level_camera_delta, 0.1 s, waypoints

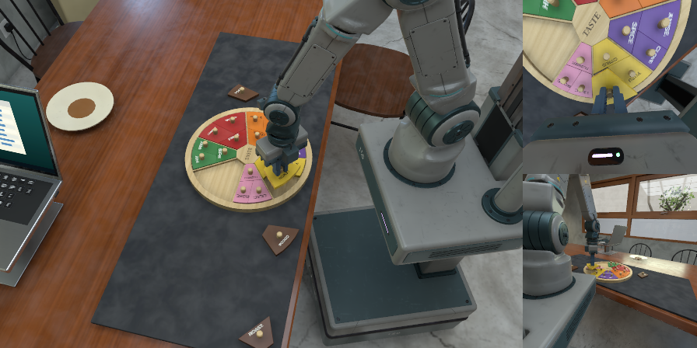R 38 854 605, -1 100 1, 84 0 54, 11. Base. Camera 1661, -1 82 57, 100 1 0

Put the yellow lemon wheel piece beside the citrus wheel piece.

R504504491499503500489 B500500500
